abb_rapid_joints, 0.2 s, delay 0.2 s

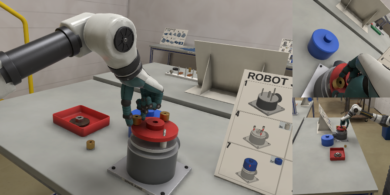R joints 26 63 83 63 -74 -4, 494 -587 151, 0 0 -100, 100 -3 0, 18, tips 15 24 124, 15 71 126, 6 43 74, -10 41 63, -21 39 59. Torso joints 337. Base. Camera 80 -902 387, 77 54 -33, 60 -80 8
MoveAbsJ [26.3,62.5,83.3,62.6,-73.9,-4.3], vmax, fine, tool0;
g_MoveTo 18.2;
Set_thumb [14.6,23.8,124.2];
Set_index [14.8,70.8,125.7];
Set_middle [6.4,43.1,73.9];
Set_ring [-9.8,40.7,63.5];
Set_little [-21.4,39.4,58.8];
Set_torso [336.8];
Set_base [0.0,0.0,0.0];

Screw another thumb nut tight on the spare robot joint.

MoveAbsJ [48.3,54.5,59.7,69.2,-92.8,-50.8], vmax, fine, tool0;
g_MoveTo 18.4;
Set_thumb [14.8,23.5,124.3];
Set_index [14.7,70.3,125.7];
Set_middle [6.1,43.3,74.3];
Set_ring [-9.8,40.7,65.5];
Set_little [-21.2,39.5,58.9];
